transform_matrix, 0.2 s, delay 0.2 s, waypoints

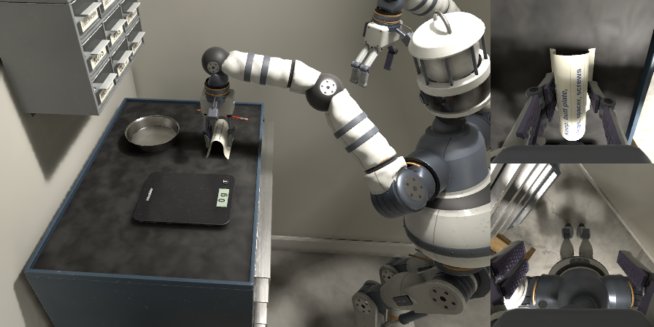R 278 36 185, 0 0 -100, 0 -100 0, 120. L 497 390 29, 0 0 -100, -73 -68 0, 44. Camera -225 930 685, 58 -51 -64, -66 -75 0
right matrix: 1.000 0.000 0.001 0.278 0.000 -1.000 -0.001 0.036 0.001 0.001 -1.000 0.185; gripper: 0.120
left matrix: 0.684 -0.729 0.002 0.497 -0.729 -0.684 -0.001 0.390 0.002 0.000 -1.000 0.029; gripper: 0.044

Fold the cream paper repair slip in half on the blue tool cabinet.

right matrix: 1.000 0.000 0.001 0.279 0.000 -1.000 0.000 0.036 0.001 0.000 -1.000 0.185
left matrix: 0.687 -0.727 0.000 0.495 -0.727 -0.687 0.001 0.388 -0.001 -0.001 -1.000 0.030; gripper: 0.025
